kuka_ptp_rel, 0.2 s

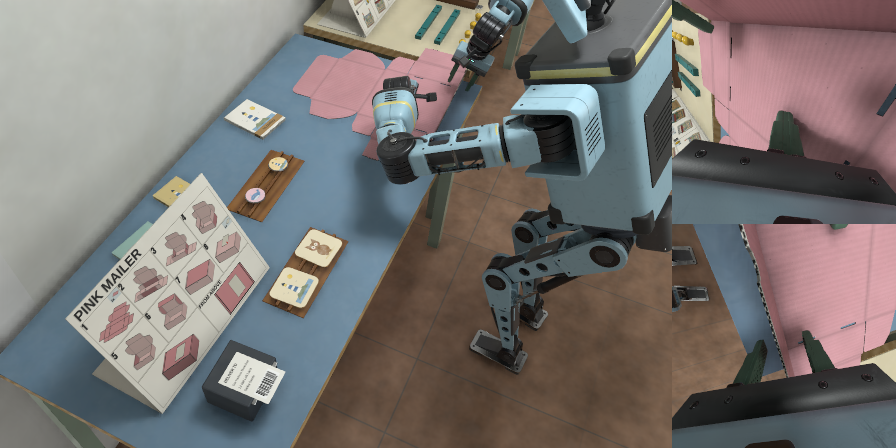R joints 126 39 -119 123 -112 63 -12, 449 -155 851, 26 5 -96, 94 20 26, 50. L joints 91 28 -83 90 -98 47 -113, 535 -6 815, 13 -64 -76, -16 74 -65, 0. Torso joints 409. Base. Camera -161 1326 2041, 38 -52 -77, -81 -59 0

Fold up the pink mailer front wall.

R: PTP_REL {A1 0.05, A2 -0.14, A3 0.04, A4 -0.10, A5 0.34, A6 0.22, A7 -0.15}
R: GRIP(10.1)
